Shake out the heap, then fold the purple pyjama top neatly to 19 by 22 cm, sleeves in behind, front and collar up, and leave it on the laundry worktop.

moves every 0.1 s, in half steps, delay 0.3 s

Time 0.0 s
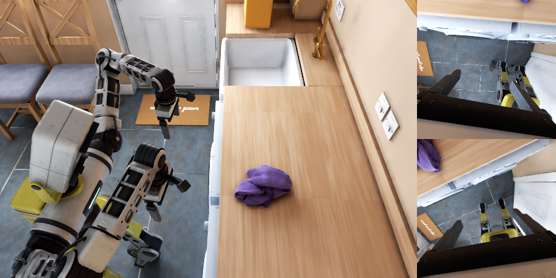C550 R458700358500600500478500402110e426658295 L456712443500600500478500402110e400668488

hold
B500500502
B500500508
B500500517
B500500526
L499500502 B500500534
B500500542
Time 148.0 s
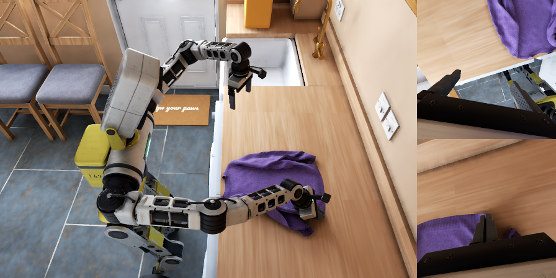C550 R593762376564577494492499400002e493706350 L523714479504600497442500418110e471687526

R512498547496488494500
R510510546496486494500
R509518543497486492500
R507522538497488492500
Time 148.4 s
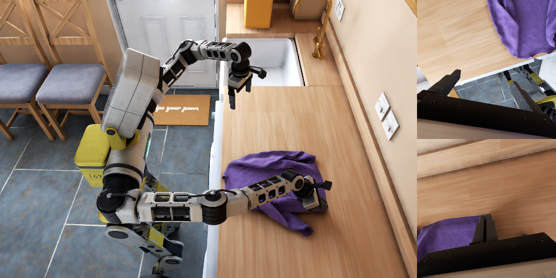C550 R596759384567574497499497400002e494706356 L523714479504600497442500418110e471687526

R503524528496492494500
R503524519
R501522513
R500518511
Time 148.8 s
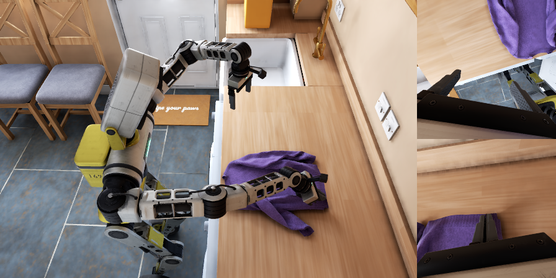C550 R598763393571571502508494401002e494710363 L523714479504600497442500418110e471687525

R500510504
hold
hold
hold
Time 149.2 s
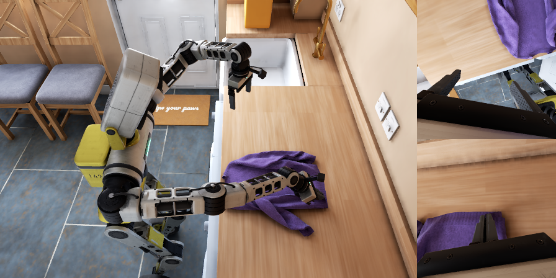C550 R598767395571570502509493401002e493714367 L523714479504600497442500418110e471687525

R501508503
R500514504499500502510
R500512504501500503507
R500504500500500500504
hold
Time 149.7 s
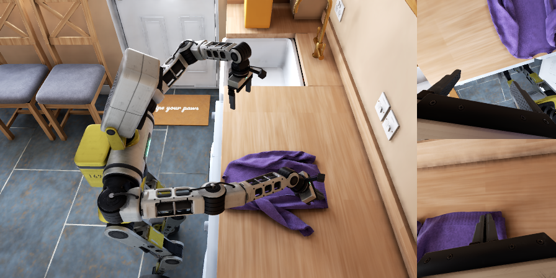C550 R598768395571570502509493401002e493715368 L523714479504600497442500418110e471687526

hold
hold
hold
hold
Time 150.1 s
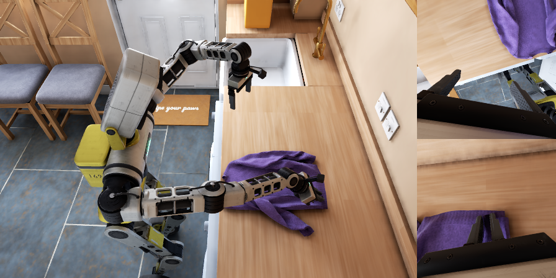C550 R598769396571571502509494401016e493716370 L523714479504600497442500418110e471687526

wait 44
R499498502500500500504
R498488505
R494474508500500500505
R488462508
R481454507501500503508
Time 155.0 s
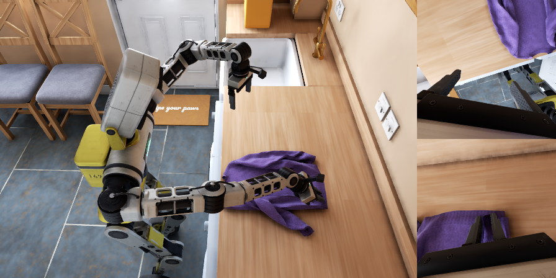C550 R598768396571570502509494401020e493715369 L523714479504600497442500418110e471687526

R471452496502506510500
R461456485504512515509
R450458471506514520500
R439460460505512522508
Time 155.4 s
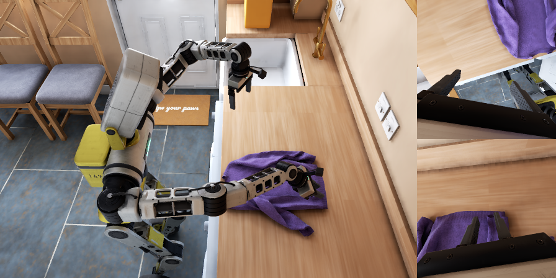C550 R594759397569572501507494400033e494706362 L523714479504600497442500418110e471687526

R435464453505512522500
R436474452505514522507
R437484454505516524500
R439490455505516528506
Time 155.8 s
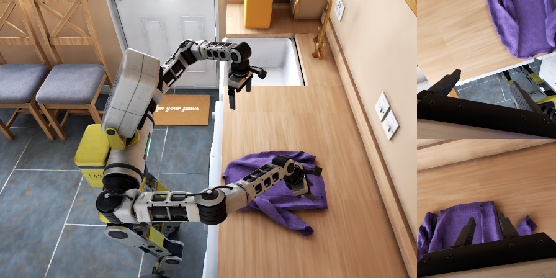C550 R581750389558582498498499400050e492695348 L523714479504600497442500418110e471687526

R439494455504514530500
R441496456504514530507
R445498460505516528500
R456498467504514526500
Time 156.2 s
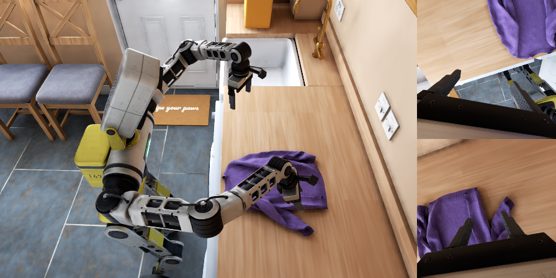C550 R570747381544590495488501401063e490691340 L523714479504600497442500418110e471687526

R473500481501508518500
hold
R499500502
hold
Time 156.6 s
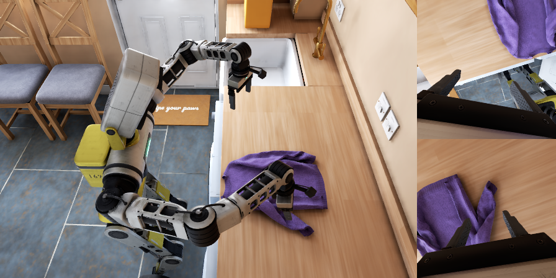C550 R559747373524597494477500403070e487689334 L523714479504600497442500418110e471687526

R503502499500502500497
R513512495498512495500
R524522491495522487497
R531530490492526483500e508504521
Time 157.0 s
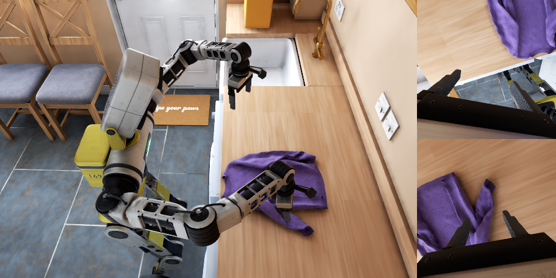C550 R559747373524597494477500403069e487689334 L523714479504600497442500418110e471687526

R535534490492526483500
R538534489492526483500
R536536488492528483495
R534538487494528484500
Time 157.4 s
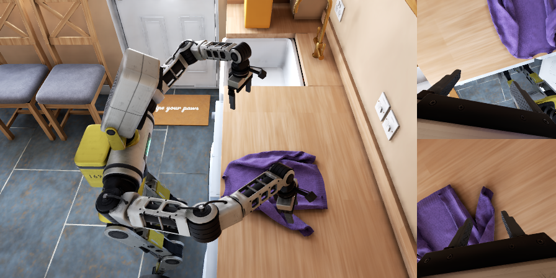C550 R565753371532594484460498408064e489691339 L523714479504600497442500418110e471687525

R530536487493524486500
R523534488494518489500
R517534490497512492500
R513534490
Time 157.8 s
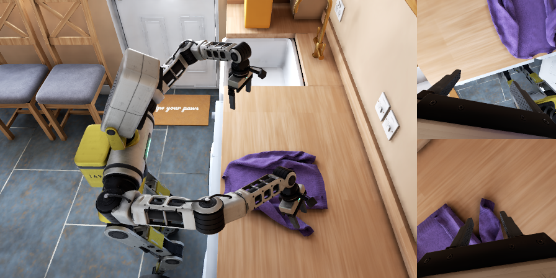C550 R572761368538588472442499418059e492696346 L523714479504600497442500418110e471687525

R510532492
R508528493
R507522494
R503514497
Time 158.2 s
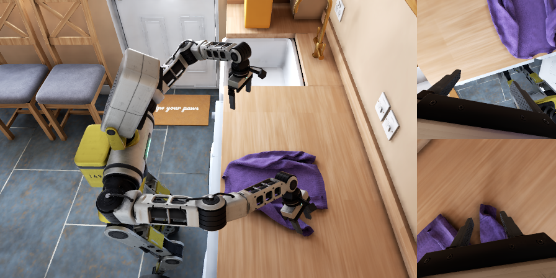C550 R575767366539587469438500422059e493700349 L523714479504600497442500418110e471687525

hold
R500500500
R500500500498500499487
hold
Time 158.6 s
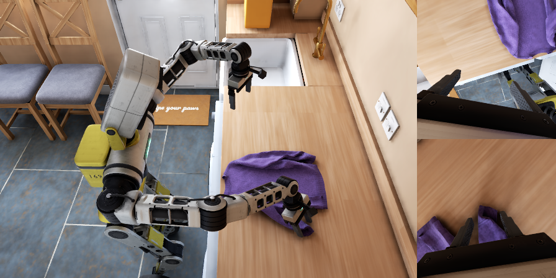C550 R576771365539587469438500422059e493704350 L523714479504600497442500418110e471687525

R500500500500500500500
hold
R500500500500500500489
hold
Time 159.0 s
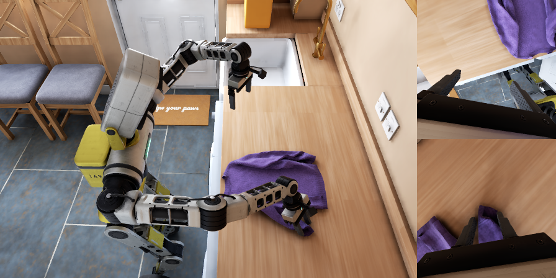C550 R576771365539586469438500422046e493704350 L523714479504600497442500418110e471687525

hold
hold
hold
hold
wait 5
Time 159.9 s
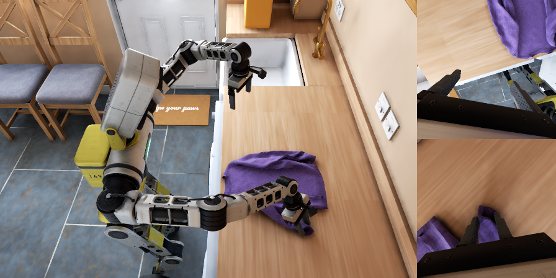C550 R576771365539586469438500422035e493704350 L523714479504600497442500418110e471687525

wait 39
R500500500500500500490
R500500500500500500490
R500500500500500500497
hold
hold
hold
R500500500500500500490
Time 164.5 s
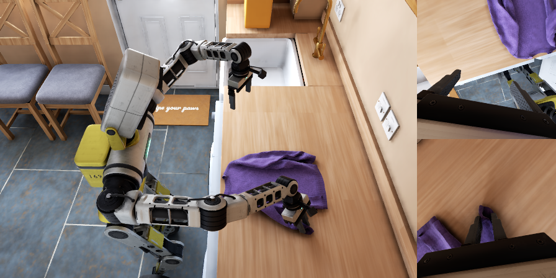C550 R576771365539586469438500422022e493704350 L523714479504600497442500418110e471687525

hold
R500500500500500500497
hold
hold
hold
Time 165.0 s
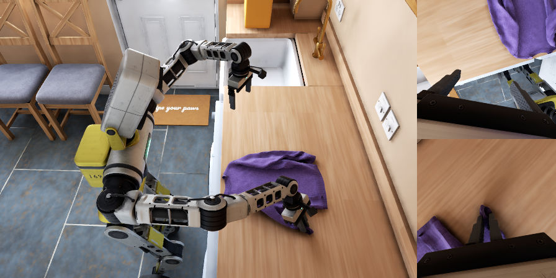C550 R576771365539586469438500422012e493704350 L523714479504600497442500418110e471687525

R500500500500500500495
R500500500500500500495
hold
hold
hold
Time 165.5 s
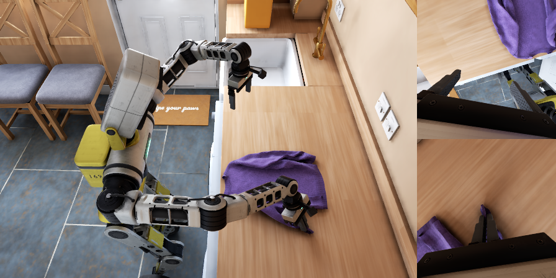C550 R576771365539586469438500422004e493704350 L523714479504600497442500418110e471687525

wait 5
R498482505500496500500
R497464512499492497500
R495450515499490497500
R494448517498488499500
R497450521498488499500
R499454526497488497500
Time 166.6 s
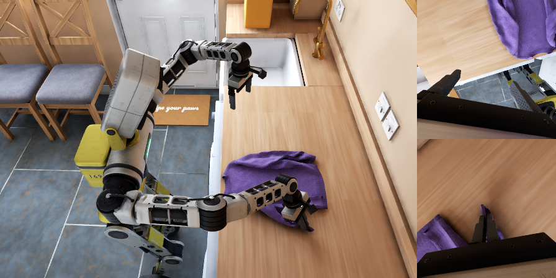C550 R576766367542586470441500419004e493699348 L523714479504600497442500418110e471687525

R503458538498482495500
R506460551498476495500
R512464562498472495500
R514470572498472495500
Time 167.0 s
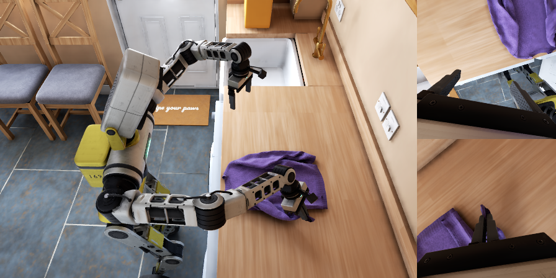C550 R575757371545585472448500415004e492695347 L523714479504600497442500418110e471687525

R515476570498472495500
R513484563499472493500
R513498554499474493500
R512510547499476493490
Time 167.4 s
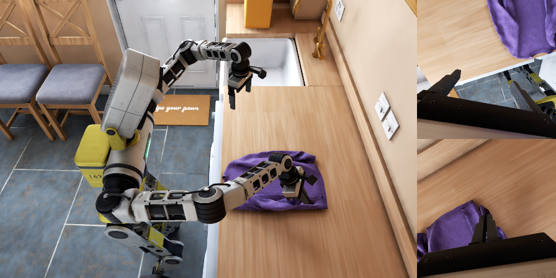C550 R578748386554582482467500405004e492691353 L523714479504600497442500418110e471687525

R512524541501476494500
R514532537501476494500
R514534528499476493500
R513536519499478493500
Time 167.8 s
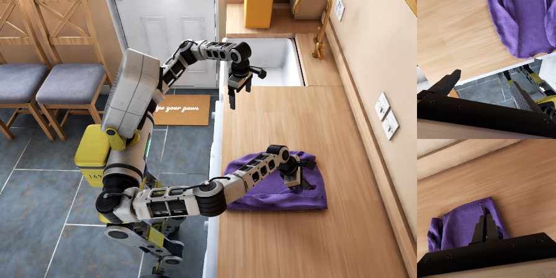C550 R580748396560580490484500401004e492693356 L523714479504600497442500418110e471687525

R515536505500486496500
R517536497
R517536492
R517536490
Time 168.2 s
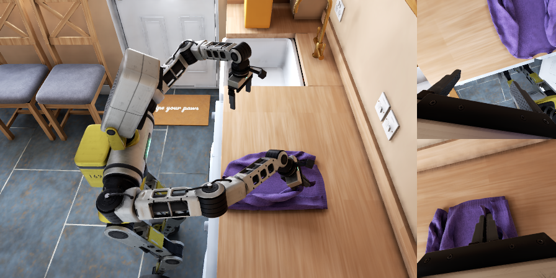C550 R583755402564577500501500400003e493698357 L523714479504600497442500418110e471687525

R517532490
R515526491
R509514495
hold
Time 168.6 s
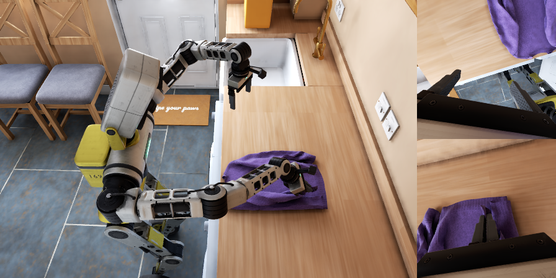C550 R588764401564577502503500400003e494706361 L523714479504600497442500418110e471687525

hold
hold
R500504500
R500506500500500500510
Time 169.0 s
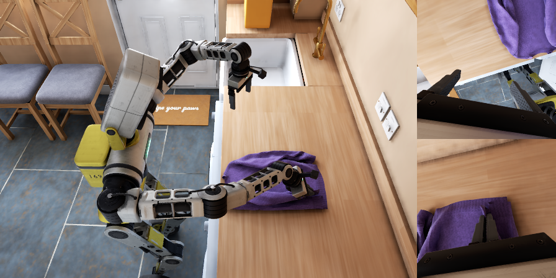C550 R589767400565576502503500400003e494708362 L523714479504600497442500418110e471687525

R500506500
hold
hold
R500500500500500500514
hold
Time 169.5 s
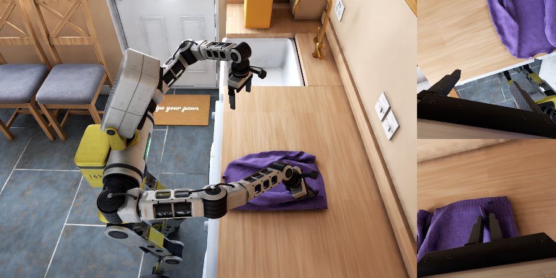C550 R589767400565576502503500400013e494709362 L523714479504600497442500418110e471687525

R498498499500500500506
R496484500
R494466499500500500506
R488450501
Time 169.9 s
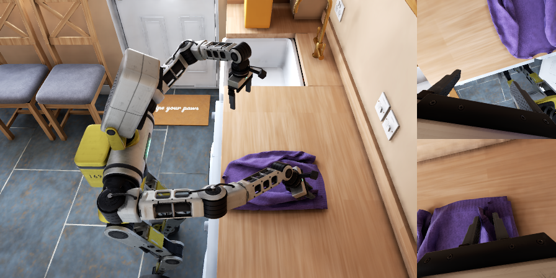C550 R589768400565576502503500400027e494709362 L523714479504600497442500418110e471687525

R480442500501500503510
R470440493499498513500
R459446484497496521510 L501500498500498500496
R442450472497494525500 L501504494500490500500
